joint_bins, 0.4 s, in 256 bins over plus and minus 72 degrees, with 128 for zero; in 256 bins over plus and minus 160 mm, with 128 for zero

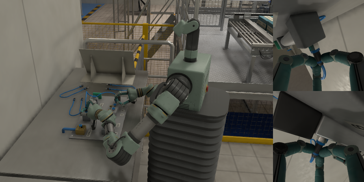R joints 14 42 -46 125 -5 -38 -21, 497 -109 71, 85 49 -18, -49 87 8, 7, tips 0 -16 132, 4 7 130, -7 7 130. L joints 35 39 -58 111 -1 -38 -10, 596 91 92, 86 -48 -18, 46 88 -14, 7, tips 0 13 132, 3 -9 131, -8 -9 131. Torso joints 437. Base. Camera -172 1264 912, 31 -83 -46, -93 -36 0

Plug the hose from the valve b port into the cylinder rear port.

129 129 128 132 131 123 128 22 128 128 128 128 128 128 128 128 128 130 129 128 132 132 124 128 32 128 128 128 128 128 128 128 128 128 128 128 128 128
